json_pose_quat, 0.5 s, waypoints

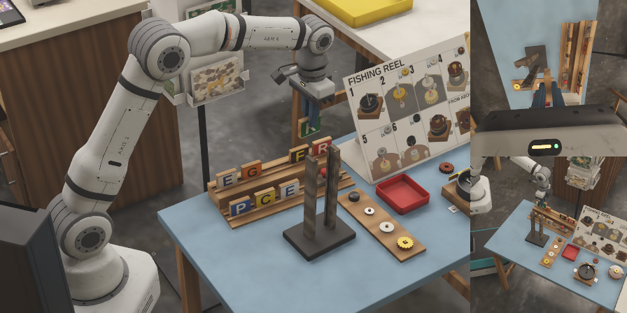R 509 -367 1105, 0 1 -100, 63 78 0, 12. Base. Camera -924 -716 2177, 73 27 -63, 33 -94 -3
{"arm": {"position": [0.509, -0.367, 1.105], "rotation": [0.003, -0.334, -0.943, -0.002], "gripper": 0.012}, "base": [0.000, 0.000, 0.000]}

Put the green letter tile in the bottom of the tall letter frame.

{"arm": {"position": [0.466, -0.409, 1.110], "rotation": [0.003, -0.330, -0.944, -0.002], "gripper": 0.000}}
